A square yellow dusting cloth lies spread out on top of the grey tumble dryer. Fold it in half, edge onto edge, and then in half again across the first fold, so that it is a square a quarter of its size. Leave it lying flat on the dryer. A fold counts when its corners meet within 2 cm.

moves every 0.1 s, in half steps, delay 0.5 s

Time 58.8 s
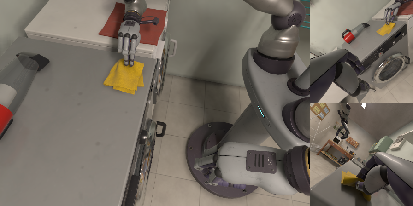C556 R484635381493574433492433426004t517538637i523556638m506561638r489531588 L541607276500600500596500471041t517477637i525420638m506420638r489469588

Rt502519493i499489496m500491495r500499498
Rt504534485i498481492m500484491r500498495
Rt506543477i498476488m500480487
Rr500499495
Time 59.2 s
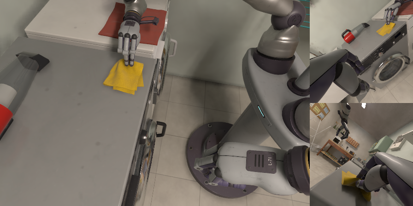C556 R484635381493574433492433426000t516540638i523556638m506556638r489531588 L541607276500600500596500471041t517477637i525420638m506420638r489469588

Rr500499495
Rt506542478r500499495
Rr500499495
Rr500499495
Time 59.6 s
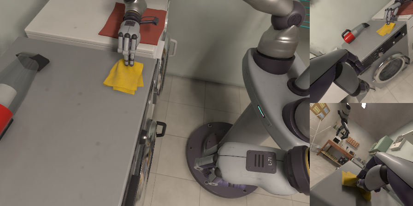C556 R484635381493574433492433426000t516542638i523555638m506554638r489529584 L541607276500600500596500471041t517477637i525420638m506420638r489469588

R500496500502500500500r500499495
R500482494514500498500r500500495
R500466488526500496500
R498446480534500496500r500501497
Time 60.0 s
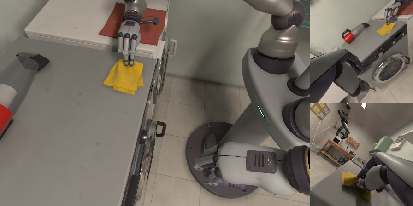C556 R484635381493574433492433426000t516542637i523555638m505554638r489528578 L541607276500600500596500471041t517477637i525420638m505420638r489469588

R496434474538502496500
R498428472538504496500
R500428476538506494500
R502436480536510494500
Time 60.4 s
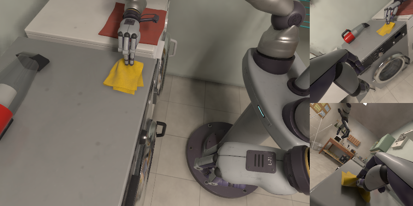C556 R484632380494580441491440420000t516542637i523555638m505554638r489527572 L541607276500600500596500471041t517477637i525420638m506420638r489469588

R504444480536514494500
R508464486532518494500
R510480490530522494500
R512490492526528494500
